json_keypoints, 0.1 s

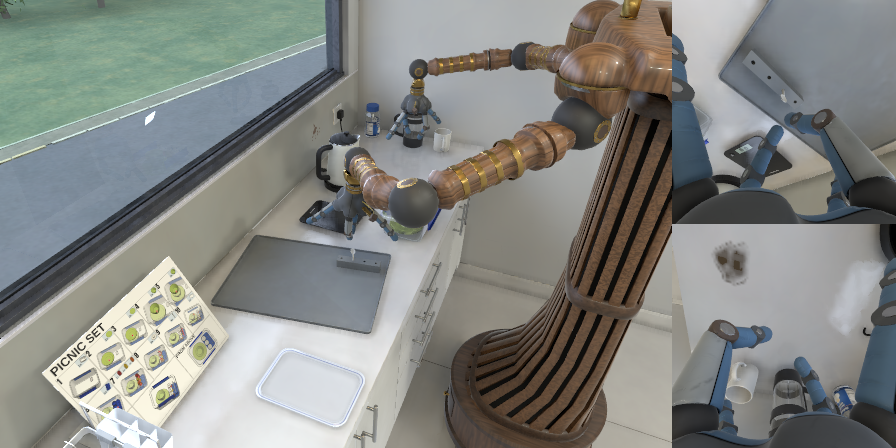R 695 -538 168, -1 2 -100, 85 -53 -2, 53, tips 0 -37 179, 146 0 158, 0 36 179, -146 0 157. L 669 237 142, 10 -5 -99, -18 98 -7, 9, tips 0 14 179, 145 0 158, 0 -14 179, -143 0 160. Base. Camera 151 1445 1102, 35 -74 -57, -91 -42 -2
{"right": {"points": [696.1, -540.6, 288.4, 663.7, -519.0, 169.1, 725.7, -557.9, 167.7], "thumb": [0.0, -36.8, 178.8], "index": [145.6, 0.1, 157.8], "middle": [0.4, 36.0, 179.1], "ring": [-146.0, 0.0, 157.4]}, "left": {"points": [657.7, 243.1, 261.2, 666.8, 250.9, 140.9, 672.0, 222.2, 143.0], "thumb": [0.0, 14.4, 178.6], "index": [145.5, 0.1, 157.7], "middle": [0.0, -14.4, 179.2], "ring": [-143.3, -0.2, 160.0]}, "base": [0.0, 0.0, 0.000]}

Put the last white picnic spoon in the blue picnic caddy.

{"right": {"points": [696.1, -540.6, 288.3, 663.7, -519.1, 169.0, 725.8, -558.0, 167.6], "thumb": [0.0, -37.1, 178.8], "index": [146.3, 0.1, 157.9], "middle": [0.4, 36.4, 179.3], "ring": [-146.3, -0.1, 157.1]}, "left": {"points": [657.0, 243.5, 258.4, 665.9, 252.3, 138.0, 671.4, 221.6, 140.3], "thumb": [0.0, 17.0, 178.6], "index": [145.8, 0.1, 157.4], "middle": [0.0, -17.4, 178.7], "ring": [-147.0, -0.2, 156.4]}, "base": [0.1, -0.1, 0.000]}
